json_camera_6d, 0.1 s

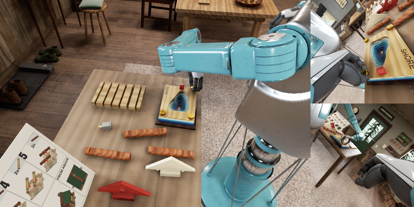R 624 -376 1125, -34 68 64, -93 -16 -32, 12, tips 16 33 125, 21 60 126, 4 60 125. L 177 -78 1015, -1 69 72, -34 -68 65, 15, tips 16 -33 124, 24 -62 124, 6 -63 125. Base. Camera 748, 1 -69 -72
{"right": {"position": [0.624, -0.376, 1.125], "rotation": [0.116, 0.712, -0.693, -0.932, -0.163, -0.323], "gripper": 0.012, "thumb": [0.016, 0.033, 0.125], "index": [0.021, 0.060, 0.126], "middle": [0.004, 0.060, 0.125]}, "left": {"position": [0.177, -0.078, 1.015], "rotation": [-0.942, 0.238, -0.239, -0.337, -0.683, 0.648], "gripper": 0.015, "thumb": [0.016, -0.033, 0.124], "index": [0.024, -0.062, 0.124], "middle": [0.006, -0.063, 0.125]}, "base": [0.000, 0.000, 0.000]}

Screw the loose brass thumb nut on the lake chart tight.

{"right": {"position": [0.625, -0.375, 1.125], "rotation": [0.116, 0.712, -0.693, -0.932, -0.163, -0.323], "gripper": 0.011, "thumb": [0.016, 0.034, 0.124], "index": [0.021, 0.061, 0.126], "middle": [0.004, 0.060, 0.126]}, "left": {"position": [0.180, -0.078, 1.014], "rotation": [-0.909, 0.290, -0.301, -0.417, -0.662, 0.623], "gripper": 0.002, "thumb": [0.016, -0.032, 0.124], "index": [0.024, -0.063, 0.124], "middle": [0.006, -0.064, 0.125]}, "base": [0.000, 0.000, 0.000]}
